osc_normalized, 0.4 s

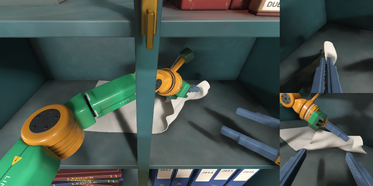R 367 -231 87, 74 65 -17, 66 -75 1, 80. L 523 -184 71, 51 -71 -49, -82 -57 -2, 3. Head 0 38. Camera 139 -2 350, 79 0 -61, 0 -100 0

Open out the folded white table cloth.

[0.000, 0.000, 0.000, 0.000, 0.000, 0.000, -1.00, 0.008, -0.019, -0.055, 0.003, 0.004, -0.010, -0.23, 0.000, 0.000]
